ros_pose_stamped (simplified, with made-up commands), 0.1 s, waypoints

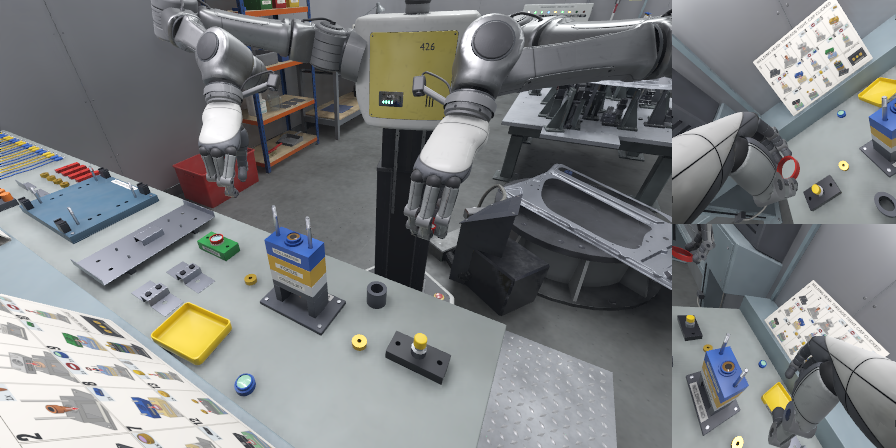R 613 -260 283, 0 0 -100, 96 27 0, 29, tips 14 18 123, 16 81 124, 6 47 80, -11 43 71. L 652 84 292, 0 0 -100, -97 25 0, 30, tips 15 -28 134, 25 -74 135, 6 -74 135, -12 -68 131. Base. Camera 1070 83 570, -78 -26 -57, -30 95 -4
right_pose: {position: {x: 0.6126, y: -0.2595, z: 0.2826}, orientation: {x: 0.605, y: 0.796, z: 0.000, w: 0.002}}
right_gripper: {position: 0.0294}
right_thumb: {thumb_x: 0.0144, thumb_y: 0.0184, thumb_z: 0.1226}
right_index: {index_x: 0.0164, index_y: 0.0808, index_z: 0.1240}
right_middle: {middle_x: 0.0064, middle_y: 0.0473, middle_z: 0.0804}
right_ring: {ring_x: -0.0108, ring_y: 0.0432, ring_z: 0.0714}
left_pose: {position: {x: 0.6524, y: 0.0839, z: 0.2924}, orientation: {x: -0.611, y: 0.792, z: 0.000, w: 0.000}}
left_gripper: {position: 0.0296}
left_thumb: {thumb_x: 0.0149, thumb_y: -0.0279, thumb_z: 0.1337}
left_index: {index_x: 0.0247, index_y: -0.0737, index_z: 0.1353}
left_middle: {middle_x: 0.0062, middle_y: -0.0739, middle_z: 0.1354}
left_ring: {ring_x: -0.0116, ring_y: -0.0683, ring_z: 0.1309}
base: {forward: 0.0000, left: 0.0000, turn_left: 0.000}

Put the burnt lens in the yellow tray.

right_pose: {position: {x: 0.6173, y: -0.1757, z: 0.2695}, orientation: {x: 0.506, y: 0.862, z: 0.001, w: 0.001}}
right_gripper: {position: 0.0256}
right_thumb: {thumb_x: 0.0144, thumb_y: 0.0205, thumb_z: 0.1221}
right_index: {index_x: 0.0171, index_y: 0.0765, index_z: 0.1225}
right_middle: {middle_x: 0.0063, middle_y: 0.0473, middle_z: 0.0803}
right_ring: {ring_x: -0.0103, ring_y: 0.0430, ring_z: 0.0711}
left_pose: {position: {x: 0.6524, y: 0.0841, z: 0.2923}, orientation: {x: -0.611, y: 0.792, z: 0.001, w: -0.001}}
left_gripper: {position: 0.0149}
left_thumb: {thumb_x: 0.0129, thumb_y: -0.0388, thumb_z: 0.1311}
left_index: {index_x: 0.0237, index_y: -0.0656, index_z: 0.1333}
left_middle: {middle_x: 0.0063, middle_y: -0.0713, middle_z: 0.1342}
left_ring: {ring_x: -0.0116, ring_y: -0.0692, ring_z: 0.1310}
base: {forward: 0.0001, left: -0.0007, turn_left: 0.000}
